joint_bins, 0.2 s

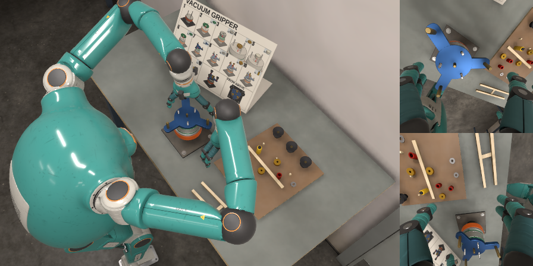R joints 115 78 -68 118 -69 97 68, 416 -202 176, 0 0 -100, -100 0 0, 112, tips 0 -65 145, 12 64 147, -12 64 146. L joints 125 48 -72 110 -74 86 36, 411 -10 182, 10 -12 -99, 57 -81 15, 126, tips 0 85 140, 12 -83 141, -12 -83 141. Torso joints 423. Base. Camera 63 -672 1284, 25 44 -86, 87 -50 0

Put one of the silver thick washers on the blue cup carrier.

128 128 128 128 128 128 128 227 128 128 128 128 128 128 128 128 128 131 136 130 130 136 134 139 255 128 128 128 128 128 128 128 128 128 128 128 128 128
